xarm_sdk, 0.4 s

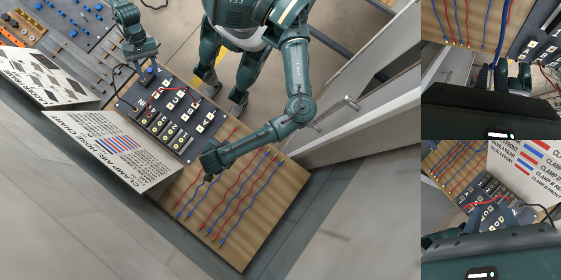R 446 -70 291, 36 50 -79, 82 -58 1, 43. L 473 307 217, -45 0 -89, 0 -100 0, 14. Base. Camera 641 366 1208, -15 -12 -98, -62 79 0
right.set_servo_cartesian([445.8, -70.4, 290.7, 179.5, -38.0, 55.2])
right.set_gripper_position(334)
left.set_servo_cartesian([472.5, 307.4, 217.0, 179.9, 26.8, 0.0])
left.set_gripper_position(109)
base.move(0.0, 0.0, 0.0)

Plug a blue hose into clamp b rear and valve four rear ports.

right.set_servo_cartesian([445.3, -70.6, 289.2, 179.5, -37.9, 55.2])
left.set_servo_cartesian([512.9, 307.4, 290.0, 179.9, 16.3, 0.0])
left.set_gripper_position(1)
